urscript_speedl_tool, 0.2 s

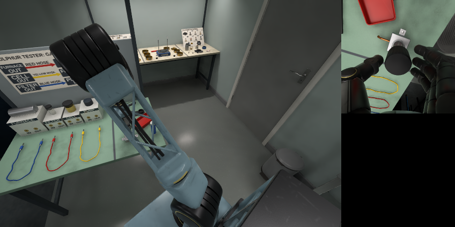R -308 706 642, 0 100 0, 59 0 -81, 66, tips 0 -46 176, 30 43 178, 0 44 178, -30 44 178. Camera 1661, 0 69 73, 100 0 0

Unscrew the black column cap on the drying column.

speedl(in_tool([0.000, 0.000, 0.000, 0.00, 0.00, -0.13]), a=5)
rq_move(166)
set_thumb([0.000, 0.035, 0.002])
set_index([0.000, -0.036, 0.000])
set_middle([0.000, -0.031, 0.000])
set_ring([0.000, -0.031, 0.000])
